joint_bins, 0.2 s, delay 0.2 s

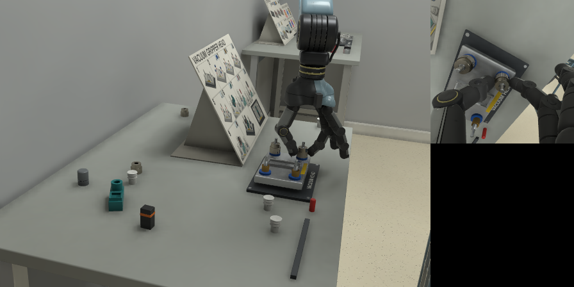R joints 47 100 28 134 33 -60 76, 296 24 64, 0 0 -100, -83 -56 0, 24, tips 0 -25 176, 30 95 176, 0 22 178, -30 95 176. Torso joints 910. Base. Camera 49 1141 488, 37 -86 -35, -91 -41 5

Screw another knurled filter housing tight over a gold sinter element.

128 124 130 133 130 127 129 67 128 121 128 128 140 121 128 136 128 128 140 122 128 128 128 128
